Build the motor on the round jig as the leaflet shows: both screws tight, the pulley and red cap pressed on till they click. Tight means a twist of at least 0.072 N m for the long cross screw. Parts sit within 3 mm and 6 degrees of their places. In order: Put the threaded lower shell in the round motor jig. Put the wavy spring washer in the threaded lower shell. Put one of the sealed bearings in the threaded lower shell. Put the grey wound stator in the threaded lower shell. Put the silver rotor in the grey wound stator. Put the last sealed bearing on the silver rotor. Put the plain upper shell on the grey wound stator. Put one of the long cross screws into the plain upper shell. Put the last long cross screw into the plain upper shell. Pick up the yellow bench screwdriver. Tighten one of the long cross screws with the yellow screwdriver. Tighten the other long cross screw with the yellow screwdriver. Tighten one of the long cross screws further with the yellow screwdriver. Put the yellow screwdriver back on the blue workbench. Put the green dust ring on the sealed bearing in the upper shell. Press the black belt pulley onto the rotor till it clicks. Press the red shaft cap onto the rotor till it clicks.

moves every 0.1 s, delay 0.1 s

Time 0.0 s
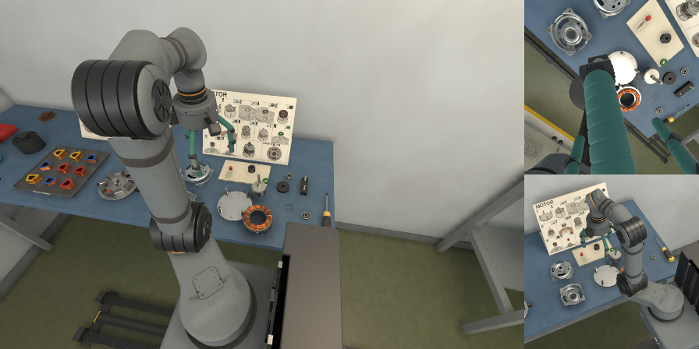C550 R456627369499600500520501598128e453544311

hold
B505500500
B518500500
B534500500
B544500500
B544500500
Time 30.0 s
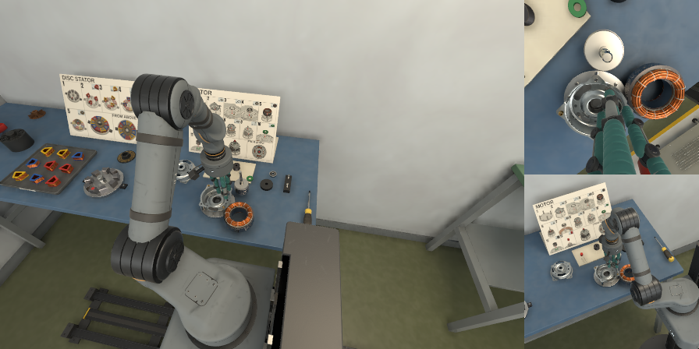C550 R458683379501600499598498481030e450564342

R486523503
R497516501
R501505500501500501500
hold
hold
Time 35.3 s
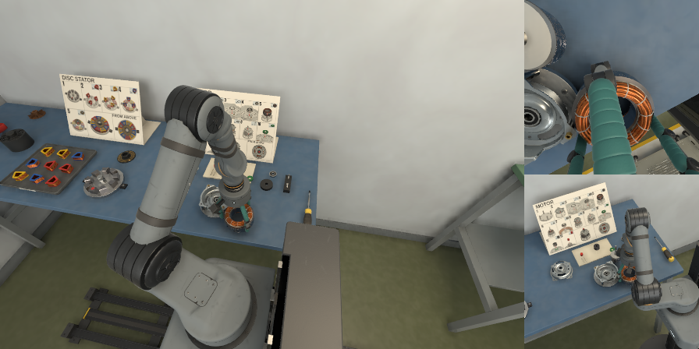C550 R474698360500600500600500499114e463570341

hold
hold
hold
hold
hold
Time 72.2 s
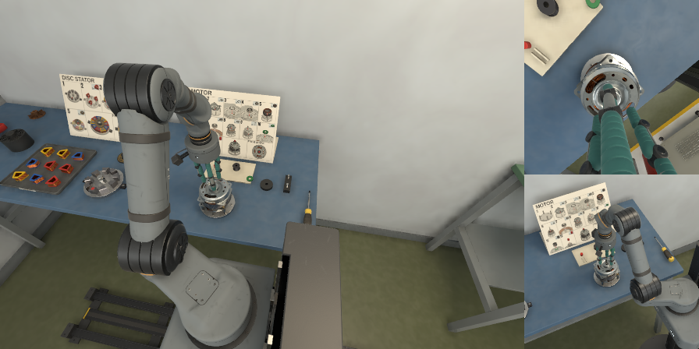C550 R451665380500600500597500477048e445555334

R538490511499508500474
R550504514499511500500
R555510516500514500500
R555513515500516500500
R555516515500518499500
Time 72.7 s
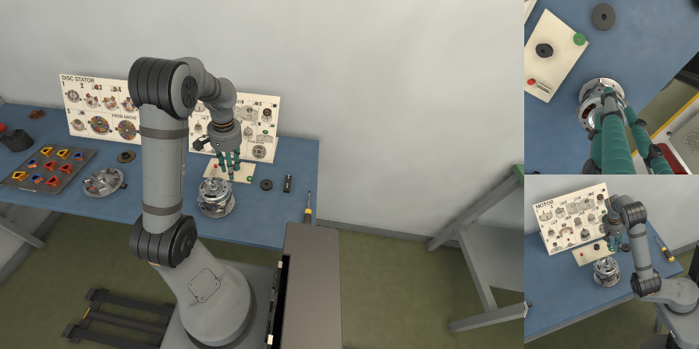C550 R471661385499600499592500462035e456555338

R554518515501519499500
R554520515501519499500
R552521515501518499500
R551523515501516499500
R549527514501515499500
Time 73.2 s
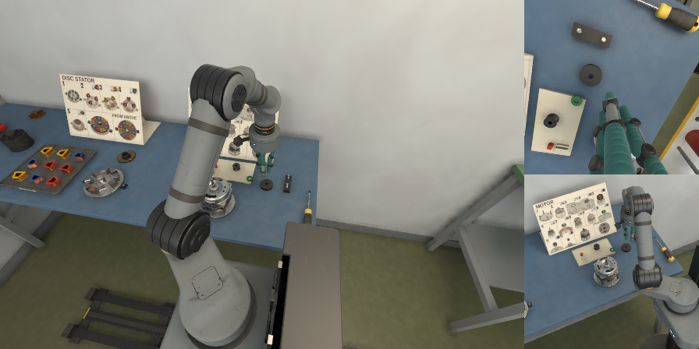C550 R501671393500600499574499432022e477565351

R544530513501513499500
R531527509502509500500
R518522506502506499500
R507513503
hold
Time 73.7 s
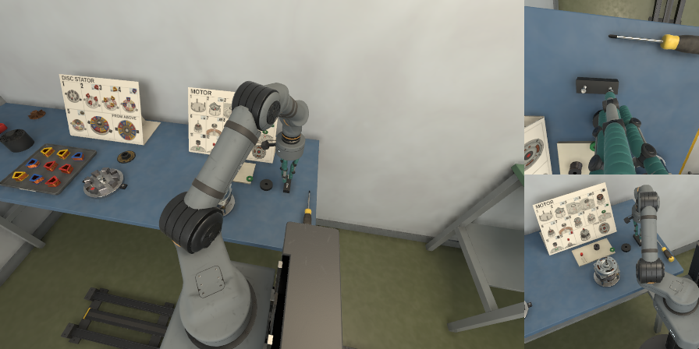C550 R521685398499600499558500418022e493578359

hold
hold
R500511501
R501521501
R501521501
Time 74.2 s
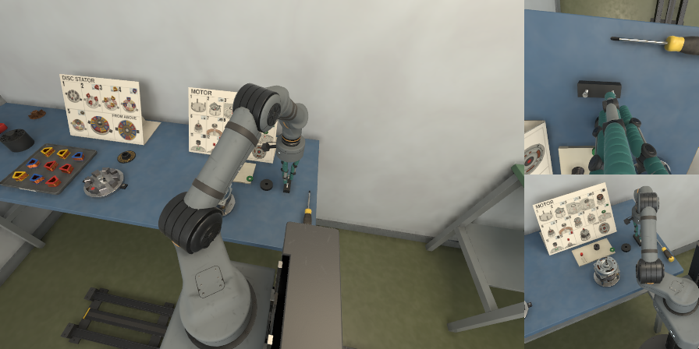C550 R522688399500600500557500418022e493580360

R500514501
R500507500
hold
hold
hold
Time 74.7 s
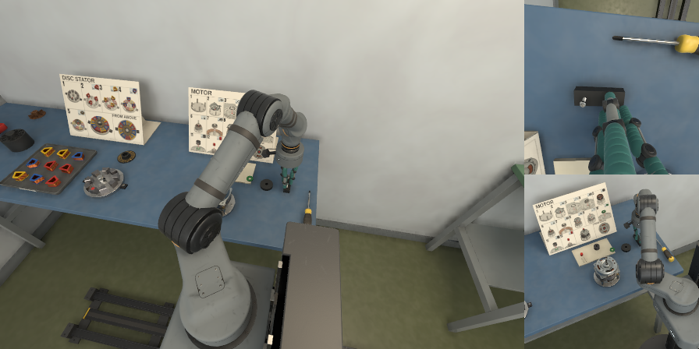C550 R522695399500600500557500418022e494584362

R500500500500500501486
hold
R500500500500500500500
hold
hold
hold
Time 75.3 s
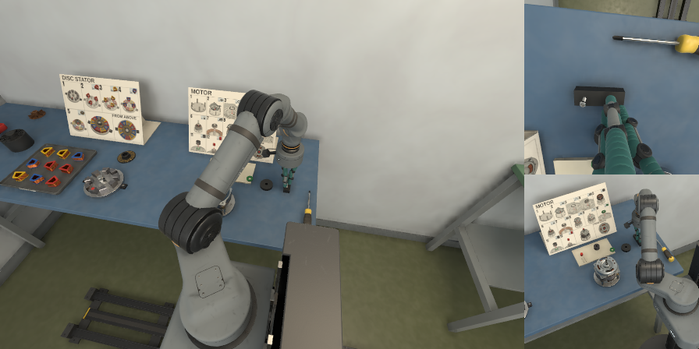C550 R522695398500600500557500418011e494584362

hold
hold
hold
hold
hold
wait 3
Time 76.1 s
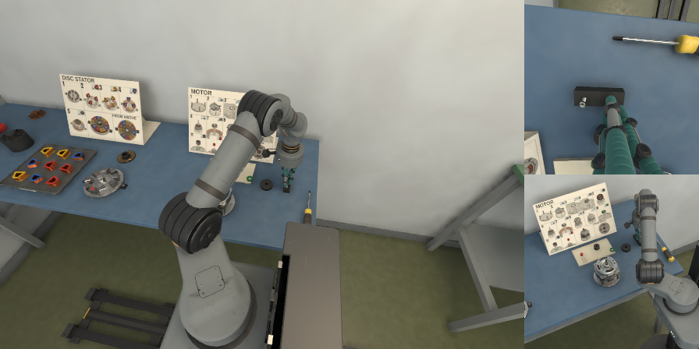C550 R522695398500600500557500418010e494584362

hold
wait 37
R500494501
R500488501
R500483500
R499480499
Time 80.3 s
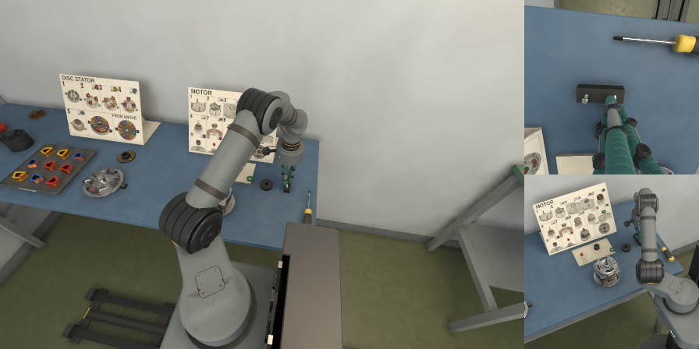C550 R522691399500600500557500418010e494583361

R494475499
R485470499
R472464498499501499500
R460461498498501499500
R452462498498500499500
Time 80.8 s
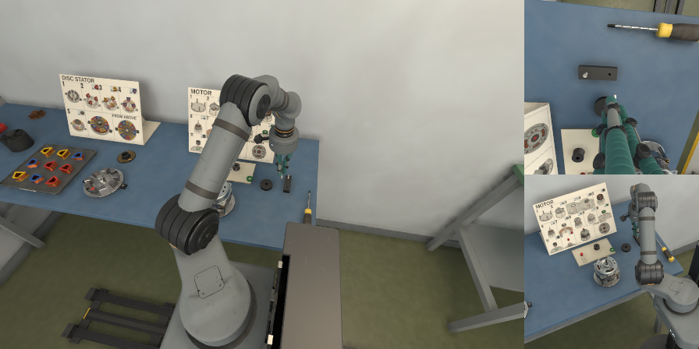C550 R513675398501600500557499418010e486573357

R450466497497500499500
R447468497
R446472497498501499500
R443475496497501499500
R441479496497501499500
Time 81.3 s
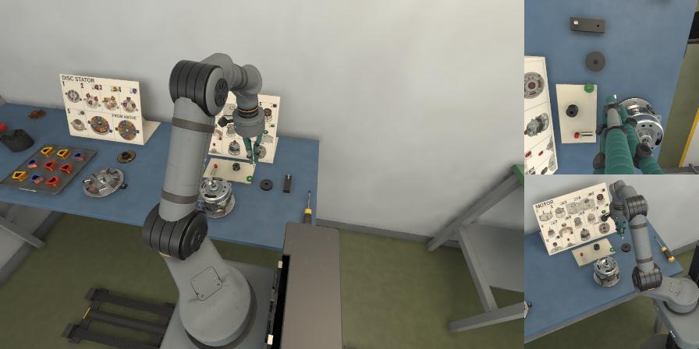C550 R484657397503600497556496417010e466561349

R441485497
R440492497498501500500
R441503497498500499500
R444517497498500499500
R456534497
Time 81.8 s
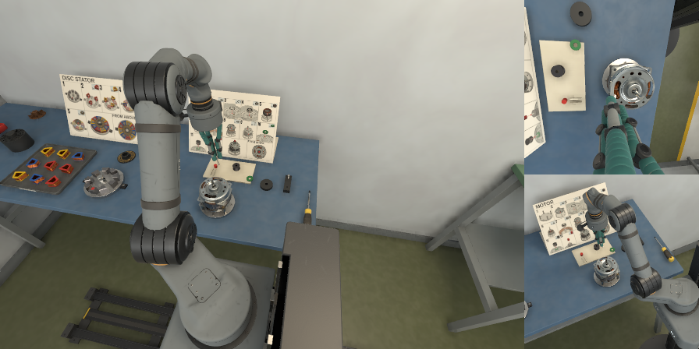C550 R452653396505600493555491417010e447559345

R472545498499501500500
R487542499
R496532500
R500517500
hold
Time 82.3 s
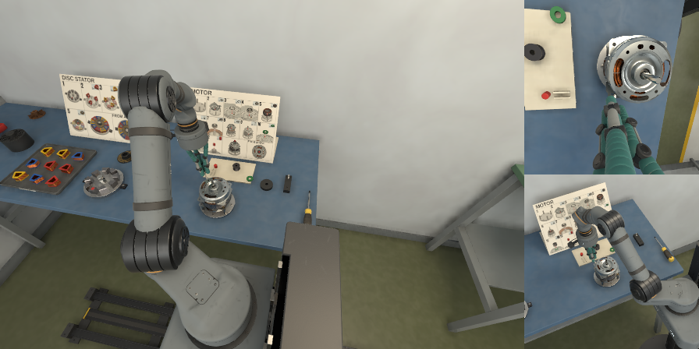C550 R441673395506599491554489417010e438569351

hold
hold
hold
hold
R500503500498500496500
R500505500496499492500
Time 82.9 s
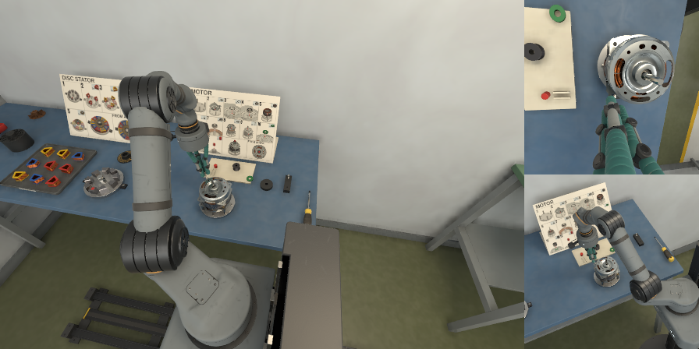C550 R441673395506599492554490417010e438569351

R499506501497499494500
R500507500
R501509499
R501512497501500501500
R500511498505500503500
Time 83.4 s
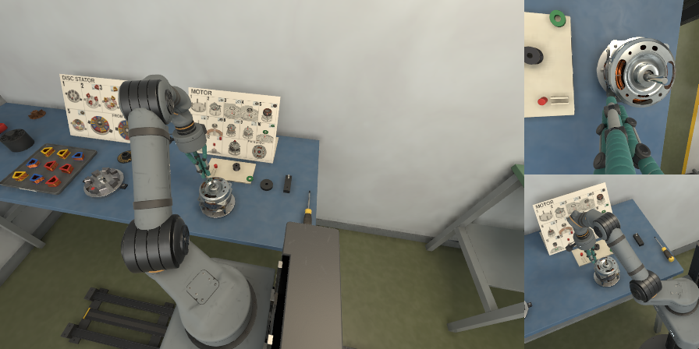C550 R441676395513598487554482418008e435573355

R501508498507500505500
R501506498505500504500
R501506499502500502500
hold
hold
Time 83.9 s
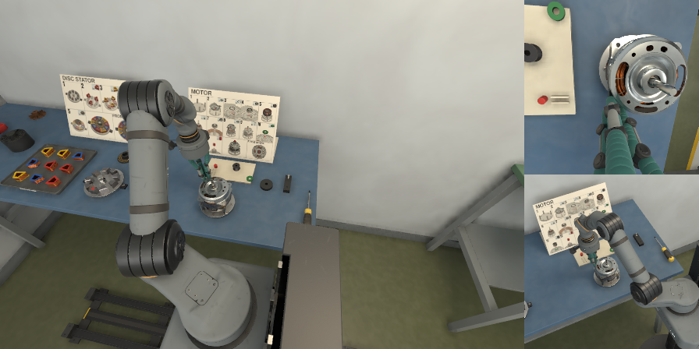C550 R441680395508600496555493417008e437571352

hold
R500502500
R500501500499500500510
hold
hold
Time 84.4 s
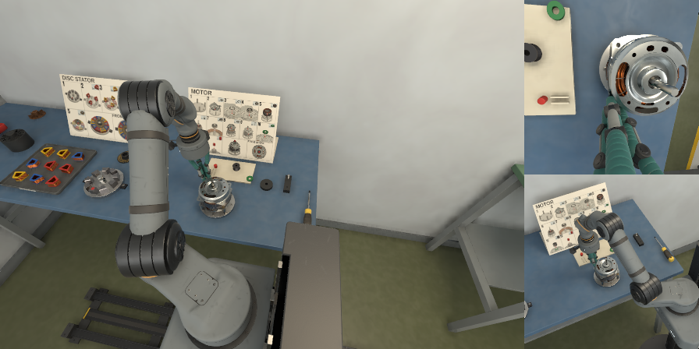C550 R441680395508600496555492417009e437571351

R500500500
hold
hold
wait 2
R501500501497501501500
R501501502493501502500
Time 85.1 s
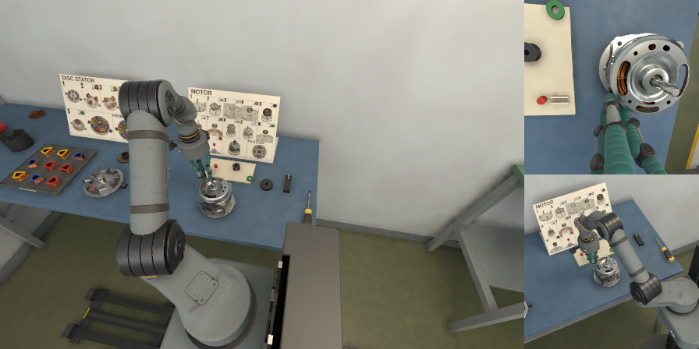C550 R441681395507600495555492417019e437571351

R501503503492500502500
R501503502492500503500
R501502501492500503500
R501501501493500503500
R501501501495500502500
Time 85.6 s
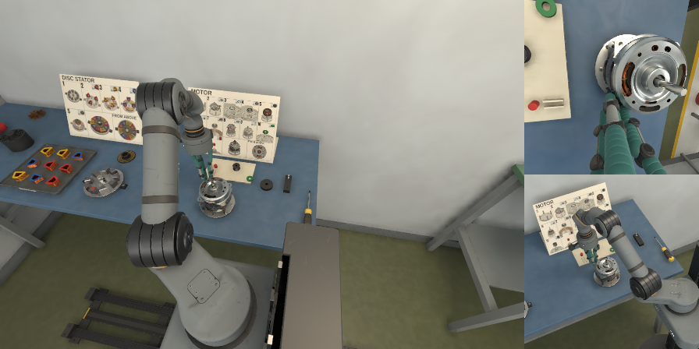C550 R442681396503598481555483418019e441577360

R500501501
hold
hold
hold
hold
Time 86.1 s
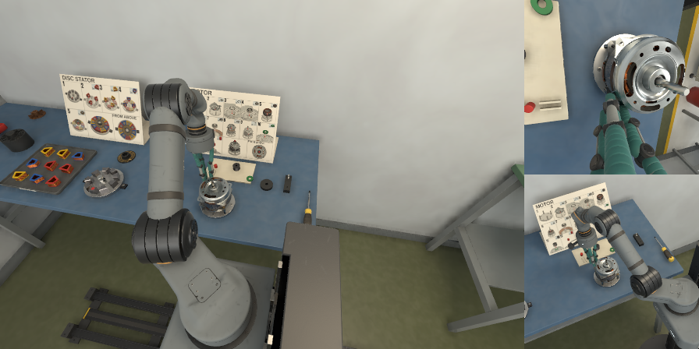C550 R442682396501597477555480419019e442579363

hold
hold
R501500500
R501500500500500500489
hold
hold
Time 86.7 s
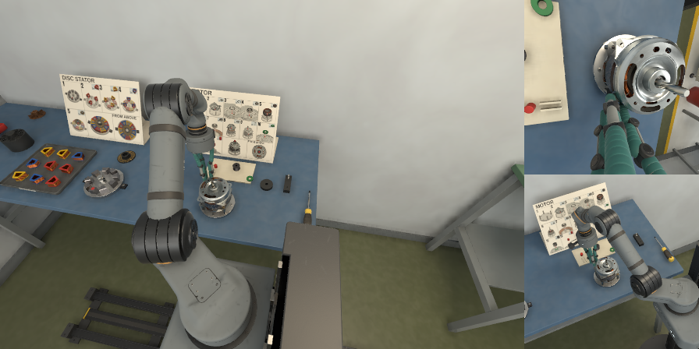C550 R442682396501597477555480419014e442579363

hold
hold
hold
R500500500500500500505
hold
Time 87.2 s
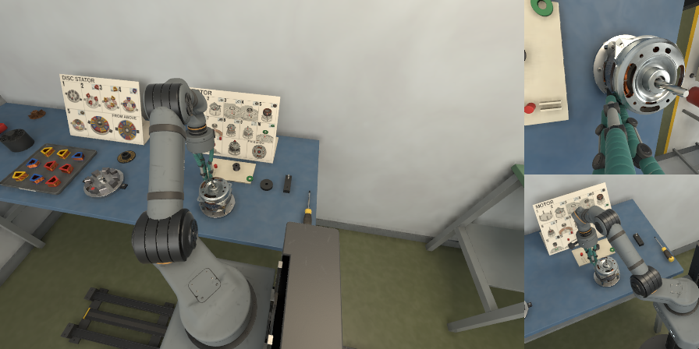C550 R442682396501597477555480419011e442579363

hold
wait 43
R499498500502500500500
R499497500504500501500
R499497499507500501500
R499498498510501502500
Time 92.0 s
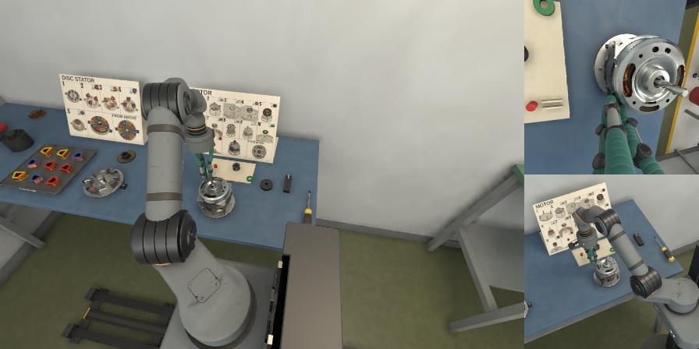C550 R442681396501598480555483418011e442577361

R499497497512501502500e497484473
R500497497512500502500
R499498498507500501500
hold
hold
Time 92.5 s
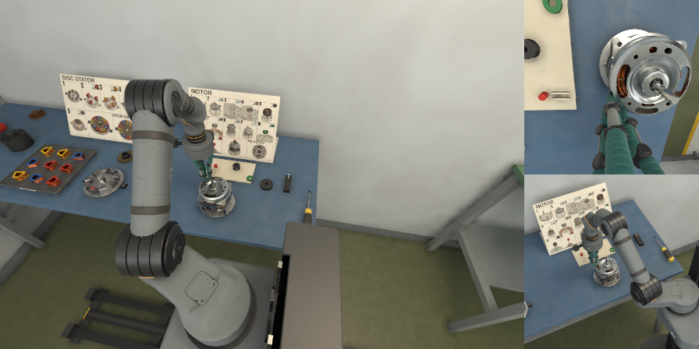C550 R442680395497600499555501416011e441570350

hold
hold
R500501499502500498500
R499502499503500495500
R498501499502500495500
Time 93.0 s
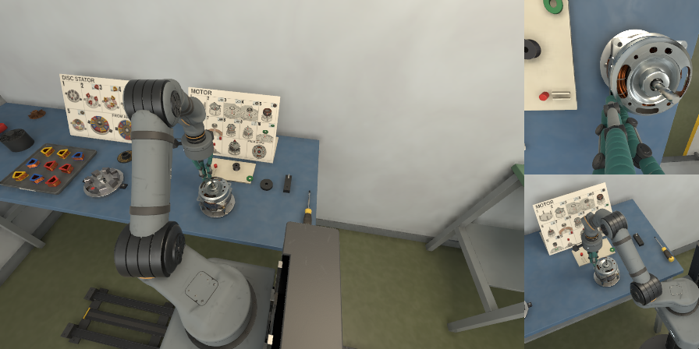C550 R442680395499600499554500416011e440570349

R499501500502499497500
R500502501
R501502501500500499500
R500502500
hold
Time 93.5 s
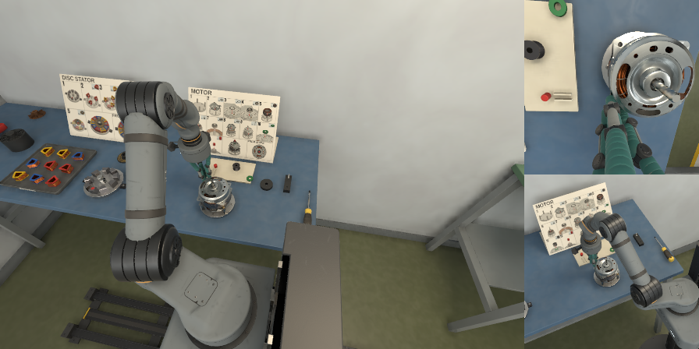C550 R441681395504600502555499416011e438570348

hold
R500500500
R500499500
R500497500500500501500
R500498500499500503500
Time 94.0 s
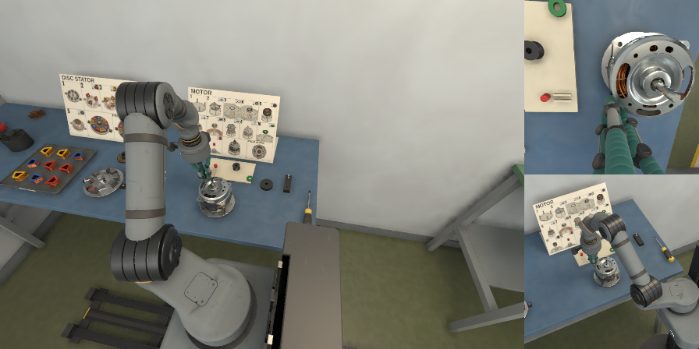C550 R441681395504600502555499416011e438570348

R500499500498500504500
R500500500498500504500
R500501500499500503500
R500502500
R500503500
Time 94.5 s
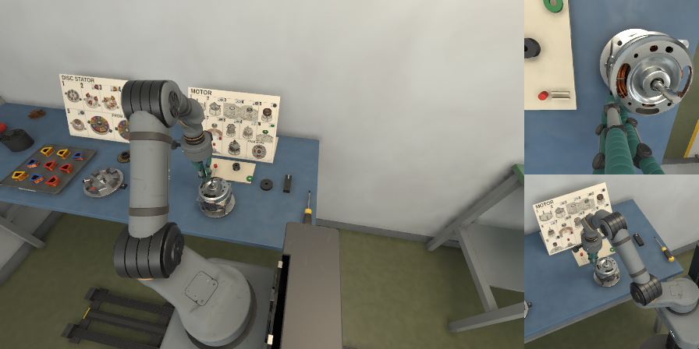C550 R441681394498600500555500416011e440570349

hold
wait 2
R500500499500500500515
R500500499500500500504
hold
hold
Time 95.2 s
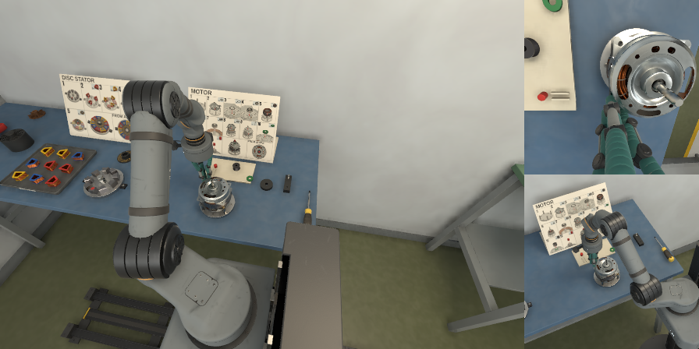C550 R441681395498600500555501416011e440570349

hold
hold
hold
hold
R500493500
R500485500
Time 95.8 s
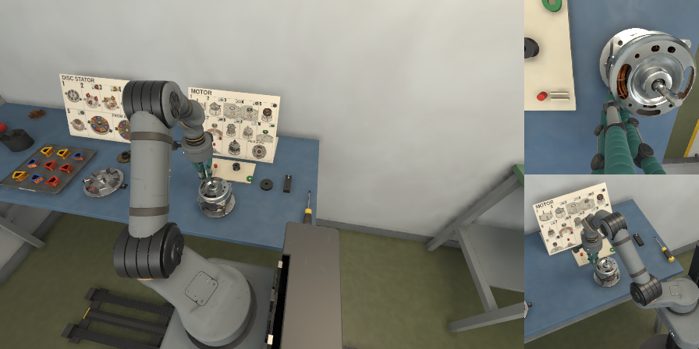C550 R441681394498600500555501417015e440570349

R500479501
R503478501500499500500
R514482503499494500500
R527488505499486500507
R542494508500475500500
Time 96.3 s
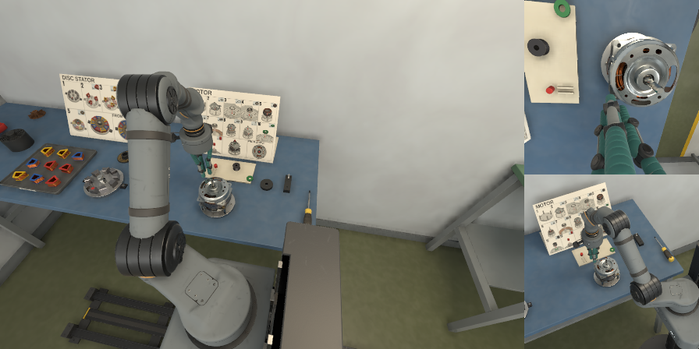C550 R444671395498600500558501419015e442565347

R553499509500466500500
R557502509500460500500
R557505510500456499500
R556506510500453499500
R555507510500452499500
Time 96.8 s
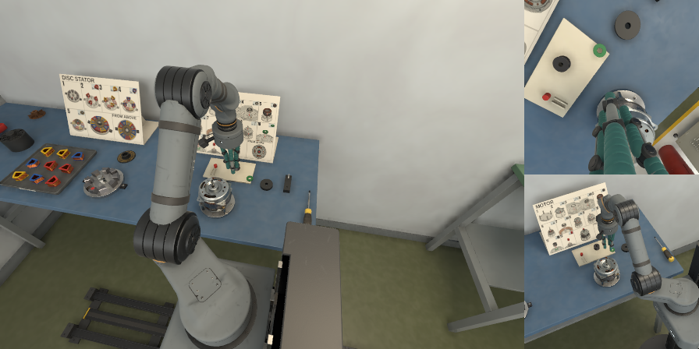C550 R471671399499600499596501471022e459565352

R555508509500451499500
R555509509500451500500
R555511509500453500500
R555513510501455500500
R552515510501460500500
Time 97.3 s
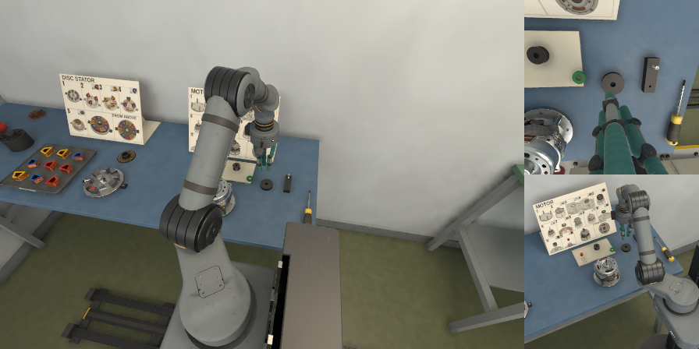C550 R502676404500600499581501559022e481570360

R548517509501466500500
R537518506501475500500
R523517504501485500500
R510510502501493499500
hold
